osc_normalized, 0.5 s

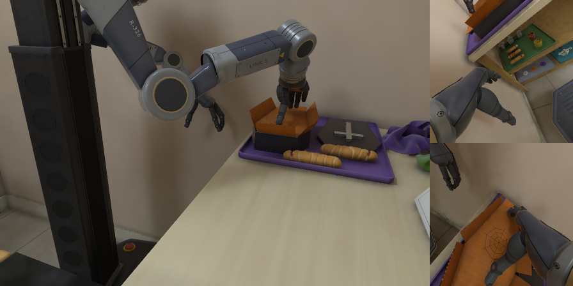R 465 102 860, -2 1 -100, 15 99 1, 96, tips 15 -36 107, 21 130 107, 4 130 108, -13 131 105, -31 125 83. L 209 260 762, 0 0 -100, -100 9 0, 96, tips 15 12 123, 21 -106 124, 4 -106 125, -13 -107 122, -28 -104 102. Base. Camera 423 -705 1102, -16 91 -38, 98 18 2

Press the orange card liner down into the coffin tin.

[-0.002, 0.000, -0.034, 0.000, 0.000, 0.000, -1.00, 0.000, 0.000, 0.000, 0.000, 0.000, 0.000, 0.000, 0.000, 0.000, 0.000, 0.000, 0.000, 0.000, 0.000, 0.000, 0.000, 0.000, 0.000, 0.000, 0.000, 0.000, -1.00, 0.000, 0.000, 0.000, 0.000, 0.000, 0.000, 0.000, 0.000, 0.000, 0.000, 0.000, 0.000, 0.000, 0.000, 0.000, 0.000, 0.000, 0.000]
